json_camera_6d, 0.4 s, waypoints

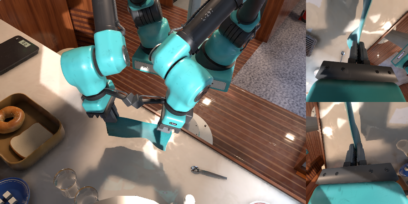R -122 41 733, 24 67 70, -25 74 -62, 7. L 33 67 711, -26 59 76, 14 -76 64, 5. Camera 714, 1 -66 -76
{"right": {"position": [-0.122, 0.041, 0.733], "rotation": [0.939, 0.024, -0.343, -0.246, 0.742, -0.624], "gripper": 0.007}, "left": {"position": [0.033, 0.067, 0.711], "rotation": [-0.954, -0.277, -0.113, 0.144, -0.756, 0.638], "gripper": 0.005}}

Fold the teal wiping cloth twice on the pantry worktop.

{"right": {"position": [-0.099, 0.046, 0.730], "rotation": [0.815, 0.198, -0.545, -0.506, 0.702, -0.501], "gripper": 0.007}, "left": {"position": [0.049, 0.078, 0.701], "rotation": [-0.952, -0.186, -0.241, 0.009, -0.809, 0.587], "gripper": 0.003}}
